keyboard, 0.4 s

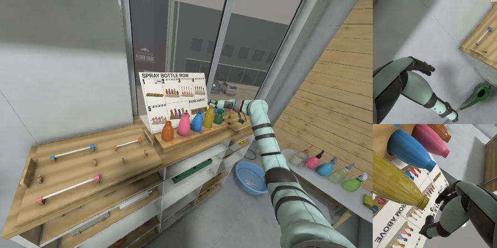R 174 240 603, -38 23 90, -92 -7 -37, 18, tips 14 18 90, 14 61 91, 5 36 62. L -457 79 -53, 0 100 0, 50 0 -86, 81, tips 13 10 103, 18 -89 104, 3 -90 105. Base. Head -31 19. Camera 415, 8 55 83, 99 -15 0

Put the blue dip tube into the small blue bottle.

R> a57 f2 s34 k9 e5 j4 x5 thumb 0 -1 0 middle 0 0 -2
